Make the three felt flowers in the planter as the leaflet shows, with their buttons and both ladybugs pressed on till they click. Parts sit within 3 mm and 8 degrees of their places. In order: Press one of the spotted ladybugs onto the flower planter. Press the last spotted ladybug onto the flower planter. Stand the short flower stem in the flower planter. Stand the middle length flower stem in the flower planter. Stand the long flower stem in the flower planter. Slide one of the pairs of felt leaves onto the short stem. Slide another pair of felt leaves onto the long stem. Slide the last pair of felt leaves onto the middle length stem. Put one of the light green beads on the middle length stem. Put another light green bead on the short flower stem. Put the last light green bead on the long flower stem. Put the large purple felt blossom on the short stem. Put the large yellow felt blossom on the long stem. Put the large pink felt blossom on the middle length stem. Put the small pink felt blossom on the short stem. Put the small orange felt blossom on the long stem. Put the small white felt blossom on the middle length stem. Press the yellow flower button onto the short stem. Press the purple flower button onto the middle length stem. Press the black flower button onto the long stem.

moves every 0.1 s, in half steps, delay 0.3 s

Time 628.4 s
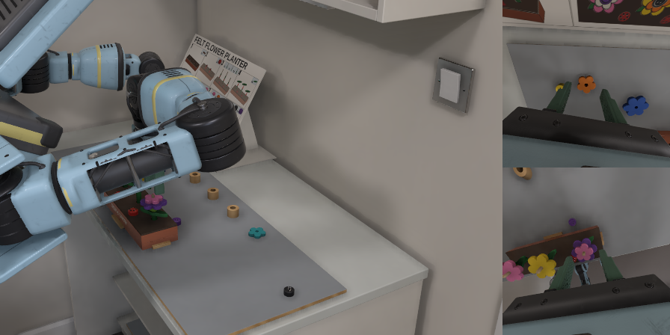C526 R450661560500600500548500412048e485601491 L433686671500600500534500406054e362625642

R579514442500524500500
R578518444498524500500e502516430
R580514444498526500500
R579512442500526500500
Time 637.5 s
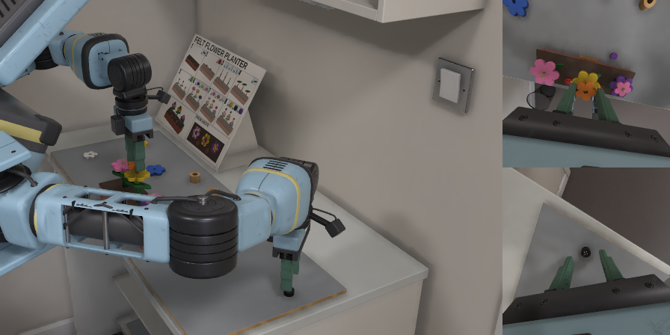C526 R520685509500600500472500404048e485618442 L437660580500600500552500415037e377605629

L500506500
hold
hold
hold
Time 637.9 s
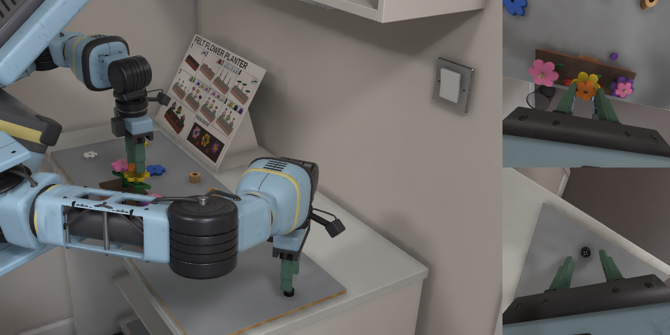C526 R520685509500600500472500404048e485618442 L437661580500600500552500415037e377606629

L502504500
L502508500
L500510500
L500508500
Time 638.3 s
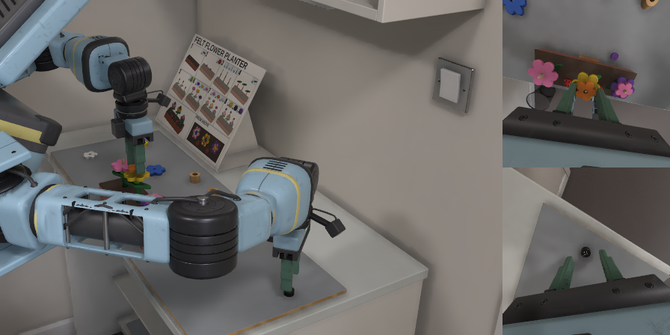C526 R520685509500600500472500404048e485618442 L437662580500600500552500415037e377606629

L500506500
L502504500
hold
L500502500
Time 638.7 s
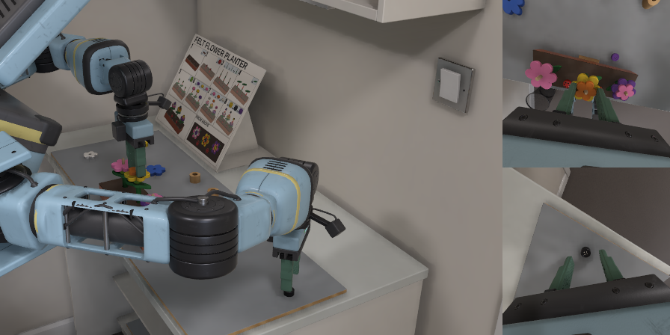C526 R520685509500600500472500404048e485618442 L437664580500600500552500415037e377607629

hold
hold
L500502500500500500514
hold
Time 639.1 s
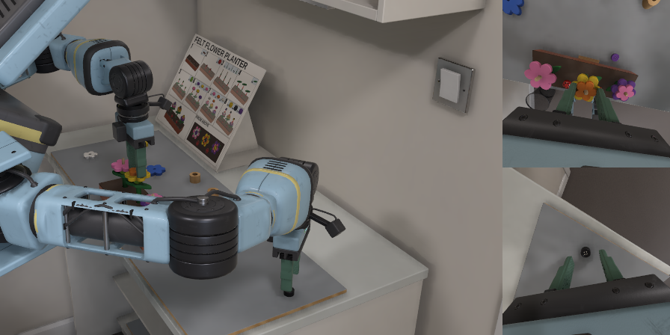C526 R520685509500600500472500404048e485618442 L437664580500600500552500415037e378607629

hold
hold
hold
hold
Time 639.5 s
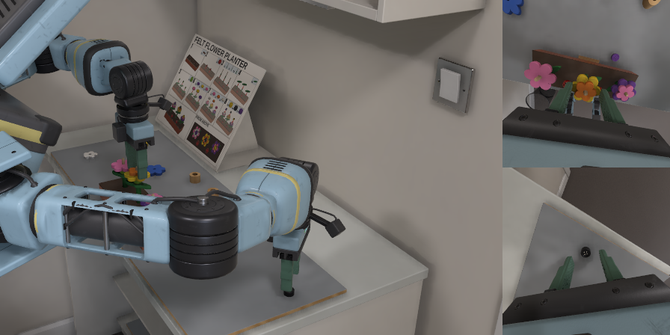C526 R520685509500600500472500404048e485618442 L437664580500600500552500415051e377607629

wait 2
L500486500
L498470502
L492452511
L487446524
L471468549
L456498571500498500500e437502544
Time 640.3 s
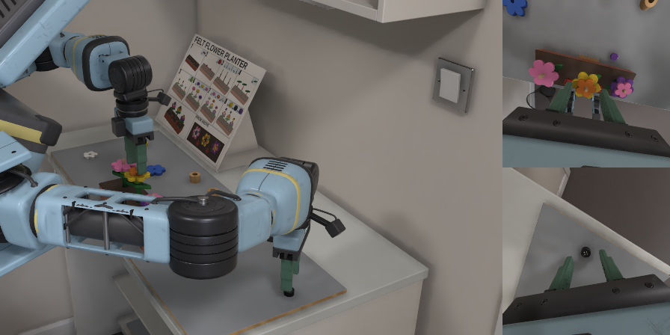C526 R520685509500600500472500404048e485618442 L437660580500600500552500415051e377606629

L448514582
L448514584500498500500
L449514580e424510538
L449516580500498502500
